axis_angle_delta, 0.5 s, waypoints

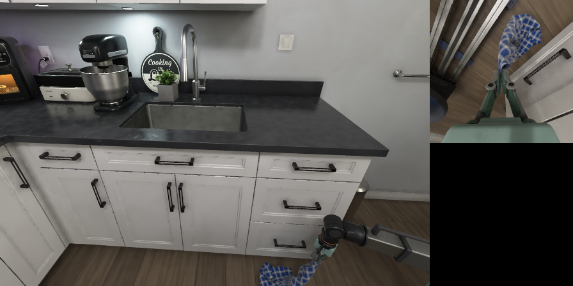R 221 639 394, 0 0 -100, 73 68 0, 3. Base. Camera -340 1095 1314, 87 5 -50, 6 -100 1

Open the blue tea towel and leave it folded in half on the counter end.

position: 0.0 0.0 12.9; rotation: 0.46 -0.84 -0.28 0.1; gripper: 0.4
base: 0.0 0.0 0.0
